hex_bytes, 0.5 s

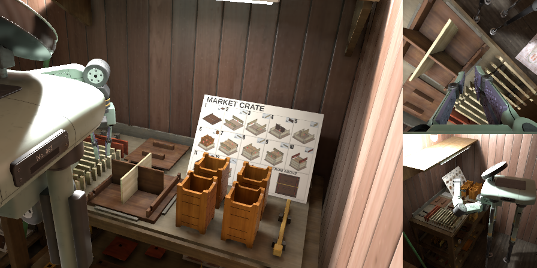R -279 503 954, 0 100 0, -93 0 -36, 20. Base. Camera 663, 2 41 91, 100 -6 0

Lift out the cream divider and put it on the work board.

85354E7D47F980AC05D5B800800800
